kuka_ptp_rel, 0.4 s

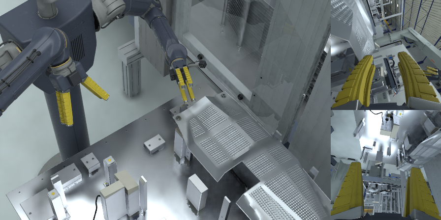R joints 125 41 -74 131 -121 127 -133, 427 -167 579, 53 0 -85, 0 100 0, 110. L joints -27 45 5 134 -45 8 -15, 439 287 270, 82 -55 17, -22 -3 97, 62. Camera 1222 -666 1874, -40 42 -81, 70 71 3

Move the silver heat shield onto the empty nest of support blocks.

R: PTP_REL {A1 0.00, A2 0.05, A3 0.01, A4 0.02, A5 0.01, A6 0.00, A7 -0.01}
L: PTP_REL {A1 -8.16, A2 -1.93, A3 4.98, A4 -1.03, A5 4.42, A6 -4.35, A7 4.31}
L: GRIP(60.9)
